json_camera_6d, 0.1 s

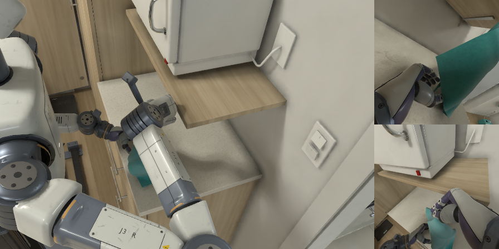R -104 -50 906, -45 3 89, 83 -37 43, 0, tips 15 43 125, 22 50 125, 3 50 127, -13 47 122, -27 49 109. L -159 100 1110, 55 79 -26, -79 40 -46, 33, tips 15 -23 125, 21 -71 125, 4 -71 125, -12 -71 122, -27 -74 110. Base. Camera 1778, 8 -68 -73
{"right": {"position": [-0.104, -0.050, 0.906], "rotation": [-0.341, -0.929, -0.142, 0.825, -0.368, 0.428], "gripper": 0.000, "thumb": [0.015, 0.043, 0.125], "index": [0.022, 0.050, 0.125], "middle": [0.003, 0.050, 0.127], "ring": [-0.013, 0.047, 0.122], "little": [-0.027, 0.049, 0.109]}, "left": {"position": [-0.159, 0.100, 1.110], "rotation": [0.263, -0.458, -0.849, -0.789, 0.404, -0.463], "gripper": 0.033, "thumb": [0.015, -0.023, 0.125], "index": [0.021, -0.071, 0.125], "middle": [0.004, -0.071, 0.125], "ring": [-0.012, -0.071, 0.122], "little": [-0.027, -0.074, 0.110]}, "base": [0.000, 0.000, 0.000]}

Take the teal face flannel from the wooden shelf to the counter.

{"right": {"position": [-0.104, -0.050, 0.906], "rotation": [-0.340, -0.930, -0.142, 0.825, -0.368, 0.428], "gripper": 0.000, "thumb": [0.017, 0.062, 0.117], "index": [0.020, 0.040, 0.121], "middle": [0.005, 0.042, 0.122], "ring": [-0.013, 0.047, 0.122], "little": [-0.027, 0.050, 0.109]}, "left": {"position": [-0.151, 0.104, 1.105], "rotation": [0.263, -0.458, -0.849, -0.789, 0.404, -0.462], "gripper": 0.027, "thumb": [0.015, -0.025, 0.125], "index": [0.021, -0.069, 0.125], "middle": [0.004, -0.069, 0.125], "ring": [-0.012, -0.065, 0.122], "little": [-0.027, -0.069, 0.110]}, "base": [0.000, 0.000, 0.000]}
